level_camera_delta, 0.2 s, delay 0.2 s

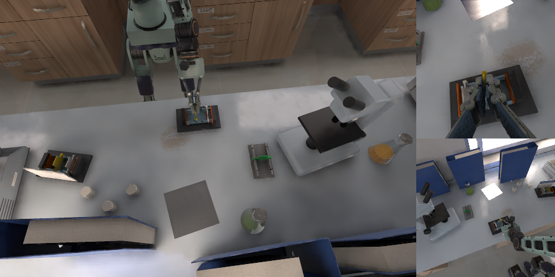R -61 746 499, 7 74 -67, -99 0 -11, 3. Base. Camera 831, -1 90 44, 100 1 0

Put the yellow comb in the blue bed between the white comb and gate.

R500510498501500499497 B500500500
